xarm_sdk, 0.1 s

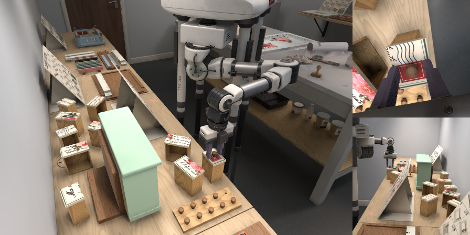R 551 209 121, 0 0 -100, -82 57 0, 36. Base. Camera 1205 406 718, -73 -40 -55, -48 88 0
arm.set_servo_cartesian([551.2, 208.9, 121.0, -179.8, 0.1, -125.0])
arm.set_gripper_position(281)
base.move(0.0, 0.0, 0.0)

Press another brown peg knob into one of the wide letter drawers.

arm.set_servo_cartesian([552.7, 209.1, 132.5, -179.8, 0.2, -125.1])
